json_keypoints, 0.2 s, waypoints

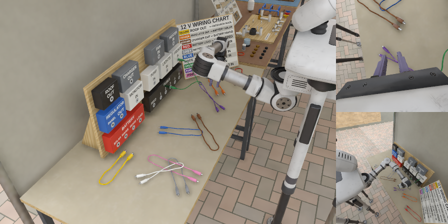R 614 -187 140, -3 47 -88, 100 6 0, 28. Base. Camera 145 1166 1051, 39 -69 -61, -88 -46 -4
{"arm": {"points": [617.5, -243.0, 245.8, 589.9, -188.3, 139.8, 638.2, -185.4, 139.8]}, "base": [0.0, 0.0, 0.000]}

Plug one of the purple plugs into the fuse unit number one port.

{"arm": {"points": [611.5, -214.5, 182.4, 563.1, -172.5, 78.1, 606.3, -150.7, 78.0]}, "base": [-0.1, -0.3, 0.000]}
